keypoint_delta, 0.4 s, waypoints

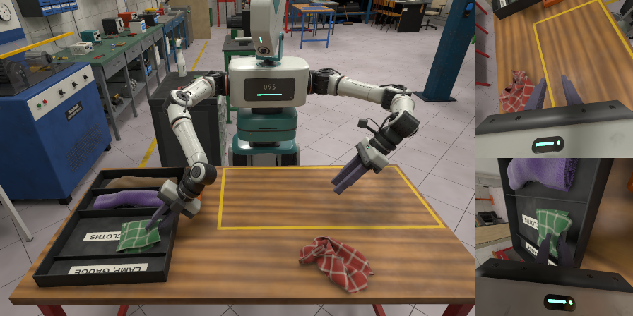R -287 678 670, -68 72 -11, 73 68 -4, 17. L 303 573 736, -58 82 1, 15 9 98, 40. Base. Camera 1535, -1 53 85, 100 2 0

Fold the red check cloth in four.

R498476502529533498555529496 L500500500 B500500500
